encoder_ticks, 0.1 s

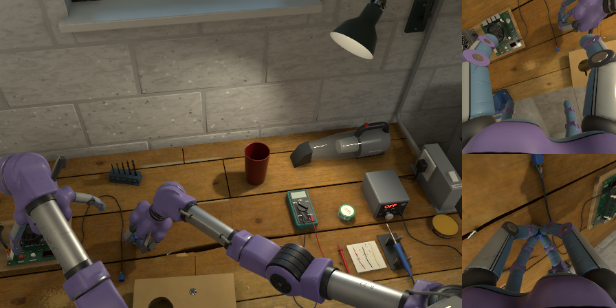R joints 60 -13 29 30 -76 34, 860 -1 899, 38 32 -87, 93 -15 35, 12, tips 0 -16 178, 16 0 178, 0 15 179, -15 0 179. L joints 85 -3 31 56 -136 138, 827 196 1199, 16 -9 -98, -15 -99 6, 195, tips 0 110 179, 110 0 179, 0 -110 179, -110 0 179. Camera 82 291 2154, 50 -45 -74, -66 -75 1
2729,1895,2384,2391,1185,2437,12,0,-16,178,16,0,178,0,15,179,-15,0,179,3013,2014,2405,2681,499,3615,195,0,110,179,110,0,179,0,-110,179,-110,0,179

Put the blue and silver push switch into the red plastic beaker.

2724,1894,2411,2397,1158,2451,0,0,-13,176,12,0,176,0,10,176,-10,0,176,3013,2014,2405,2681,499,3615,195,0,110,179,110,0,179,0,-110,179,-110,0,179
